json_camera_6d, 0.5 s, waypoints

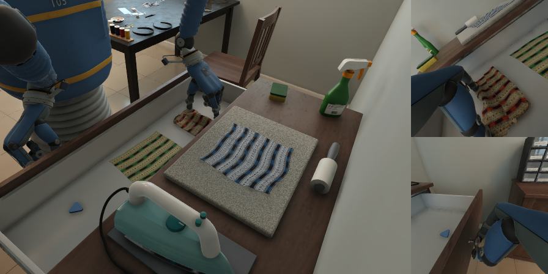R -509 110 873, 35 87 34, -59 49 -65, 7, tips 26 45 198, 33 84 199, 11 72 101, -19 69 90. L -10 -112 1212, -8 75 65, -79 -44 42, 92, tips 26 6 198, 26 -155 200, 11 -70 119, -18 -65 106. Camera 730, 8 -75 -65
{"right": {"position": [-0.509, 0.110, 0.873], "rotation": [0.727, -0.030, -0.686, -0.589, 0.485, -0.646], "gripper": 0.007, "thumb": [0.026, 0.045, 0.198], "index": [0.033, 0.084, 0.199], "middle": [0.011, 0.072, 0.101], "ring": [-0.019, 0.069, 0.090]}, "left": {"position": [-0.010, -0.112, 1.212], "rotation": [-0.603, 0.486, -0.633, -0.794, -0.441, 0.418], "gripper": 0.092, "thumb": [0.026, 0.006, 0.198], "index": [0.026, -0.155, 0.200], "middle": [0.011, -0.070, 0.119], "ring": [-0.018, -0.065, 0.106]}}

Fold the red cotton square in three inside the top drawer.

{"right": {"position": [-0.509, 0.109, 0.870], "rotation": [0.729, -0.038, -0.683, -0.582, 0.491, -0.648], "gripper": 0.000, "thumb": [0.029, 0.074, 0.190], "index": [0.036, 0.055, 0.185], "middle": [0.011, 0.073, 0.100], "ring": [-0.019, 0.070, 0.090]}, "left": {"position": [0.000, -0.113, 1.215], "rotation": [-0.561, 0.507, -0.654, -0.825, -0.412, 0.388], "gripper": 0.103, "thumb": [0.027, 0.015, 0.197], "index": [0.027, -0.163, 0.199], "middle": [0.011, -0.070, 0.120], "ring": [-0.018, -0.065, 0.107]}}
